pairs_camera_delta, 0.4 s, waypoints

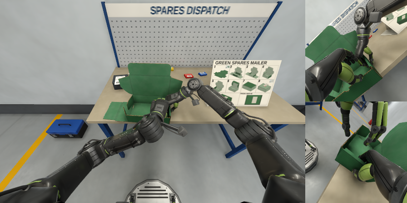R 104 61 638, -3 71 70, -100 -3 -2, 3, tips 15 40 122, 21 58 124, 4 58 124, -12 57 121, -28 59 109. L 57 52 536, 11 29 95, -25 93 -26, 48, tips 15 -15 124, 21 -78 126, 4 -79 125, -13 -79 121, -28 -80 109. Base. Head 0 45. Camera 532, 0 -70 -71

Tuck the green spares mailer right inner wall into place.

R: position x=+0 y=+0 z=+0 rotation rx=+0.1 ry=+0.0 rz=+0.0 grip=-3 thumb thumb_x=+2 thumb_y=+31 thumb_z=-16 index index_x=-1 index_y=-22 index_z=-11 middle middle_x=+1 middle_y=-10 middle_z=-5 ring ring_x=+0 ring_y=-5 ring_z=-2 little little_x=+0 little_y=+0 little_z=+0 | L: position x=+29 y=+20 z=+10 rotation rx=-0.6 ry=-1.5 rz=-3.5 grip=-2 thumb thumb_x=+0 thumb_y=-1 thumb_z=+0 index index_x=+0 index_y=+1 index_z=+0 middle middle_x=+0 middle_y=+1 middle_z=+0 ring ring_x=+0 ring_y=+1 ring_z=+0 little little_x=+0 little_y=+1 little_z=+0 | base forward=+0 left=+0 turn_left=+0.0 | head pan=-0.1 tilt=+0.0
